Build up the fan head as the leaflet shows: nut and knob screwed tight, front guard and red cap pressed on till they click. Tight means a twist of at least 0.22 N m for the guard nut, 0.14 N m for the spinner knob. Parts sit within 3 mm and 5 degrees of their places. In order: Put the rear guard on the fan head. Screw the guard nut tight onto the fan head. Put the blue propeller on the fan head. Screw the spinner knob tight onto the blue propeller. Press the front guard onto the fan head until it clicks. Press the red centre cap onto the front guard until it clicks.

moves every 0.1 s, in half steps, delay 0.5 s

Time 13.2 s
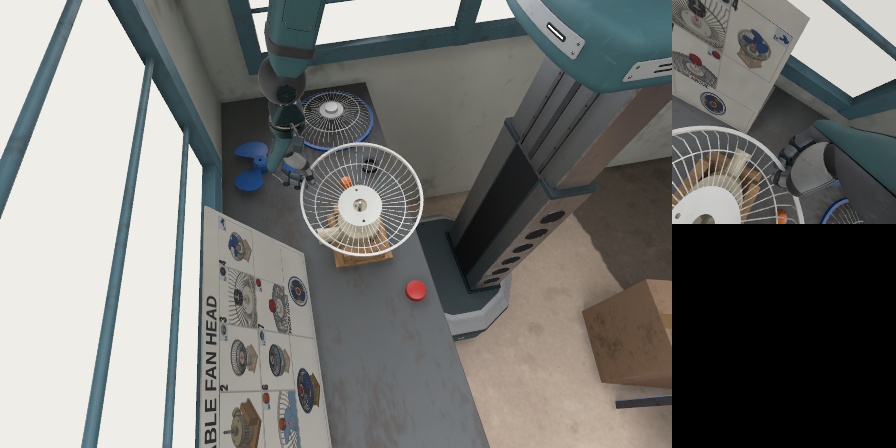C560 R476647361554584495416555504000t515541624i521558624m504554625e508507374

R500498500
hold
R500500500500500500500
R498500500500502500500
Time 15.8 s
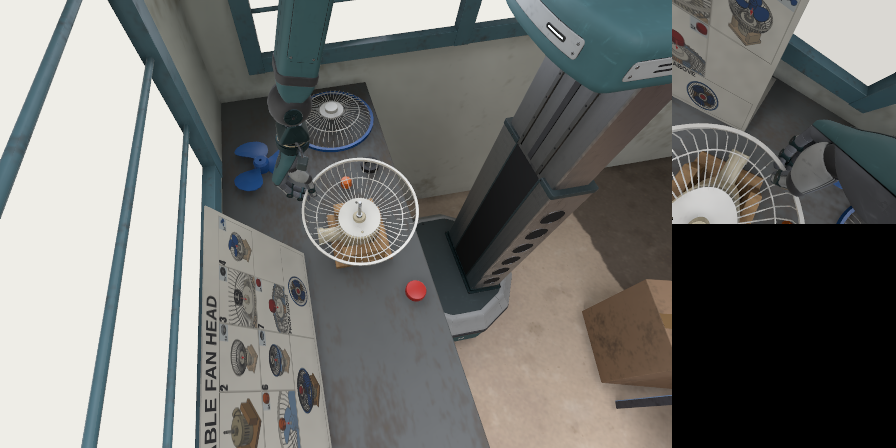C560 R476658362553585493415553506000t515541624i521557623m505553625e506517375

R500500500
hold
Rt501506498i500498499m500495498
Rt500502499i500499499m500499499
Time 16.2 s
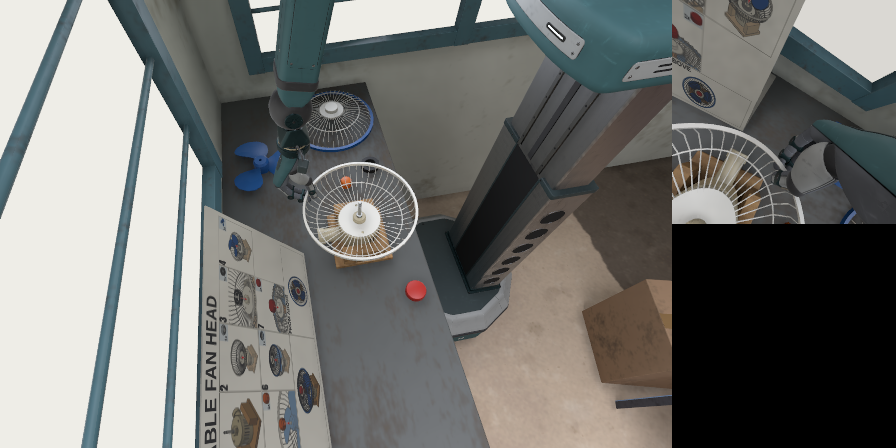C560 R476660363553585493416553506000t514541624i521557623m505553624e505519375

R500498500t500499500i500501500m500501500
Rt500497500i500503500m500504500
Rt500495500i500505501m500505500
Rt500481500i500521502m500520501
R500496504t500470500i500531502m500530500
R507480522500504500500t500472500i500526501m500525500
R519466544500510500500t500482500i500512500m500516500
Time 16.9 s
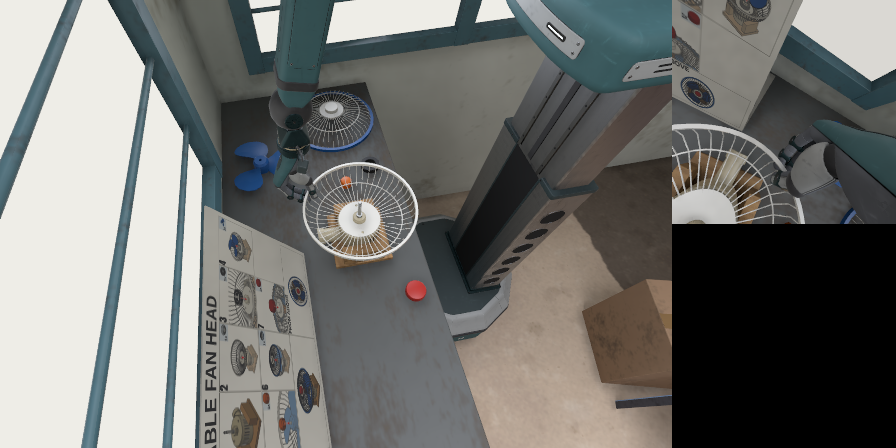C560 R476660363553585493416553506002t515539624i521558623m504555625e505518375

R532470569500516502500i500501500m500506500
R544482585500518502500i500499500
R550492587500518504500
R554498585500518508500
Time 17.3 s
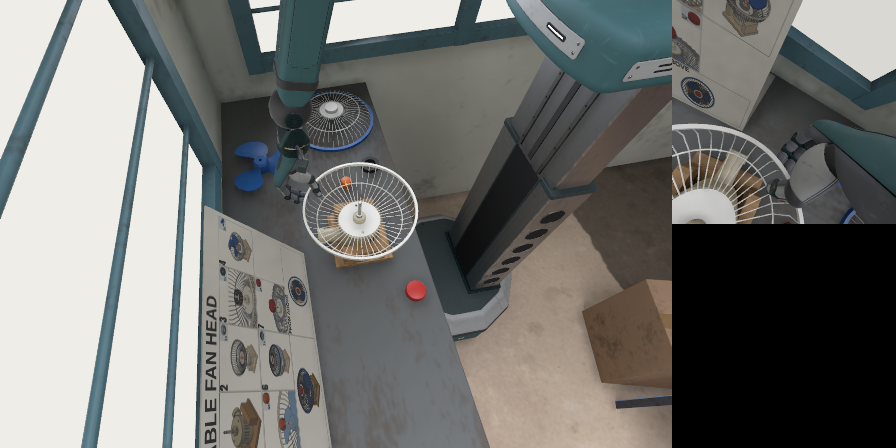C560 R476659364553585493416553507048t515518624i521583626m504578625e505516377

R560504582502518512500
R568510580502516514500
R572522574504512518500
R574536566505510522500
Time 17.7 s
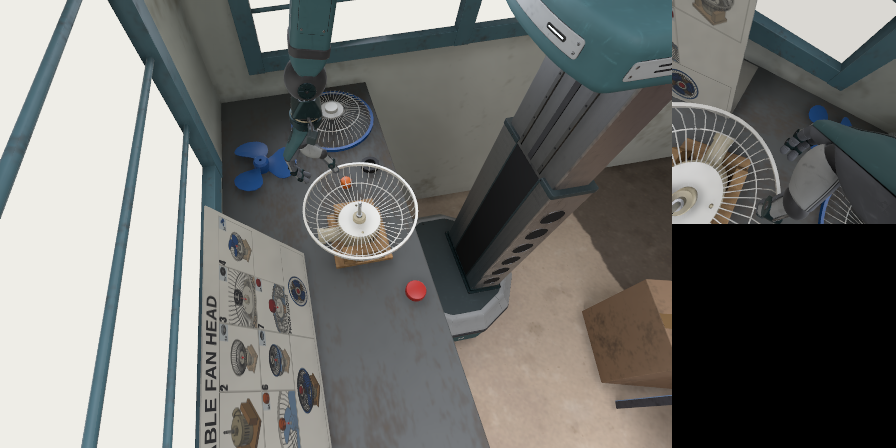C560 R484654379550586486416552517068t515505624i521588625m504588625e506508389

R569552556509506524500
R561566546513500528500
R547574531515494530500
R534578519517490532500
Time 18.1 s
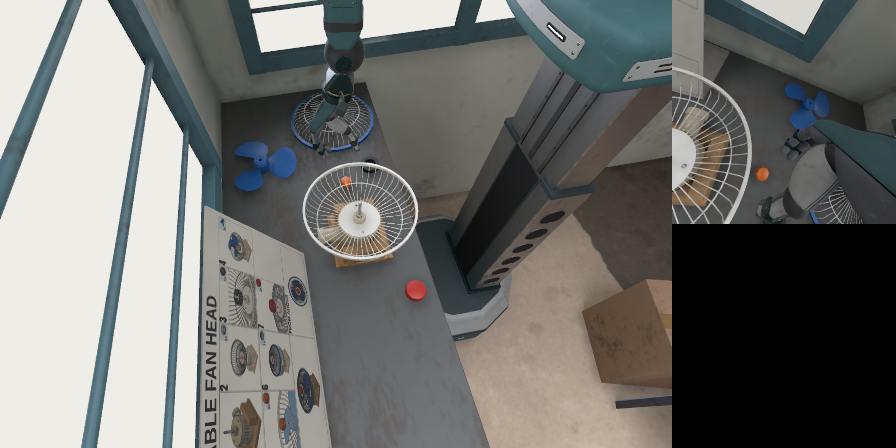C560 R497656396539590481414543529068t515505624i521588625m504588625e506509403

R520570510517488528500
R512556502515490524500
R506532500508494514500
R502512500
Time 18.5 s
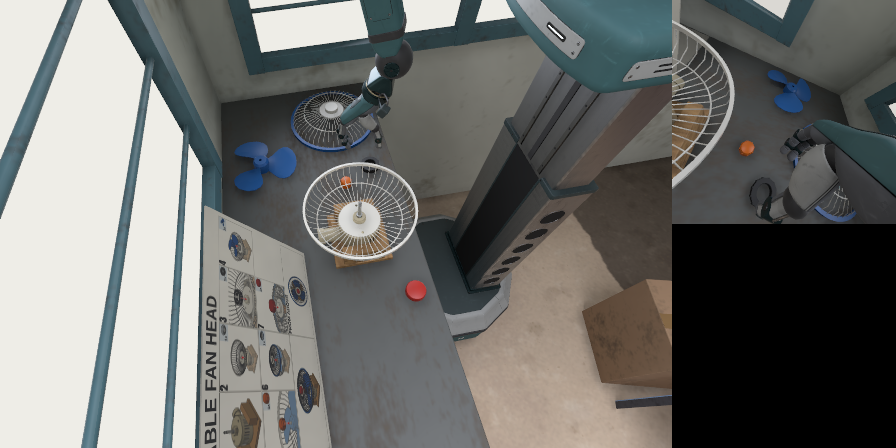C560 R511668407519597487408523533068t515505624i521588625m504588625e505529414

hold
hold
R500512500
R500526500
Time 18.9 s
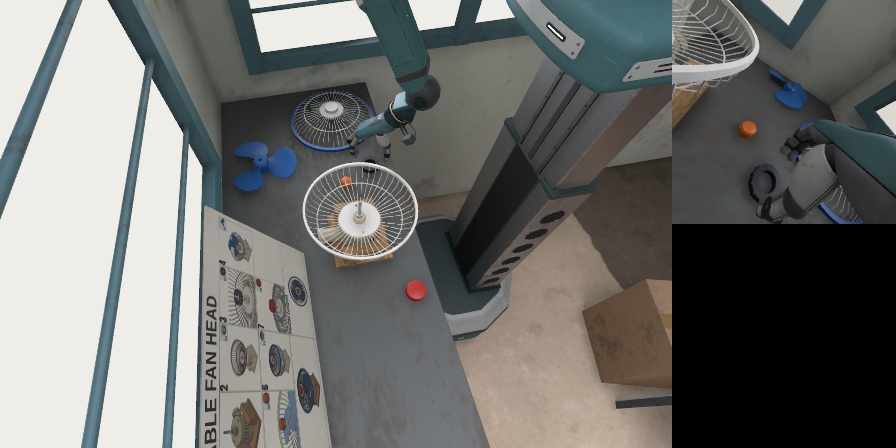C560 R514682409501600499404501527068t515505624i521588625m504588625e507549415

R498530502
R498528502502498500500
R500516500
hold
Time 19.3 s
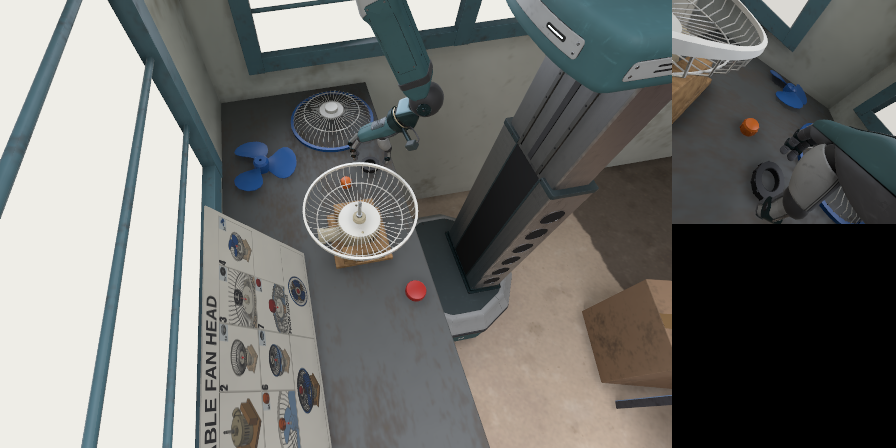C560 R514682409500600499404500527068t515505624i521588625m504588625e507550415

hold
Rt500507500i500494500m500494500
Rt500513500i500488500m500488500
Rt500513500i500488500m500488500
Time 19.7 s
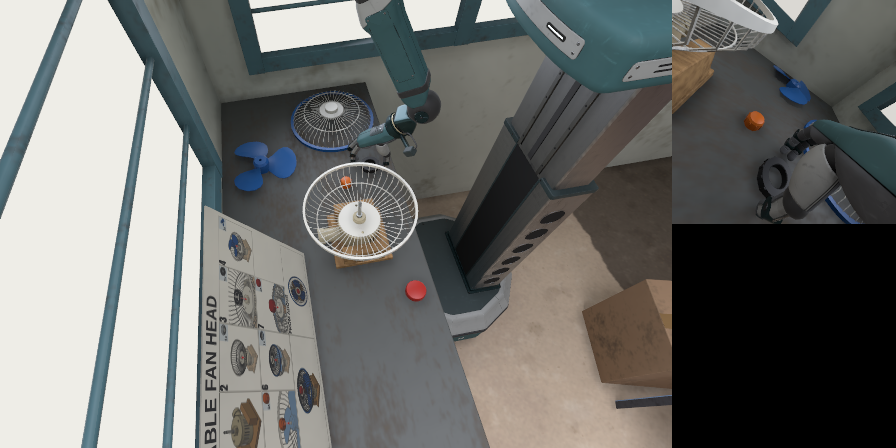C560 R514689410500600500404500526068t515505624i521588625m504588625e508555415

Rt500511500i500489500m500489500
Rt501502500i500498500m500499500
Rt501511498i499494499m500498499
Rt502522495i499488497m500495498
